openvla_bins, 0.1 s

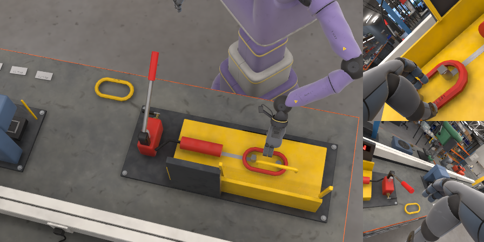R 31 -431 1805, 7 41 91, -86 49 -15, 83, tips 17 -11 104, 26 92 107, 7 92 107. L 346 107 2000, 3 52 85, 26 -83 50, 39, tips 17 -13 105, 26 -68 106, 7 -68 106. Camera 2916, -7 -41 -91

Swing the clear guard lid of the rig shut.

128 128 128 128 128 128 255 128 128 128 128 128 128 128 128 128 128 123 114 130 128 128 122 128 128 128 128 128 128 128 128 128
